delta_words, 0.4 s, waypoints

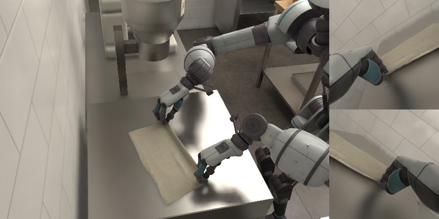R 15 889 925, -21 97 -11, -87 -24 -43, 0, tips 21 47 153, 30 66 155, 6 66 153. L 153 889 641, -21 97 -11, 87 23 43, 0, tips 22 -46 153, 29 -66 156, 6 -68 153. Camera 1917, 1 67 74, 100 -1 0

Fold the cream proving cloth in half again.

R right 10 up 3 away 5 tipaway 2 tipright 3 open 36t500482501i500520500m500520502 L right 9 up 3 away 5 tipaway 2 tipright 4 open 35t500517500i501480499m500484502
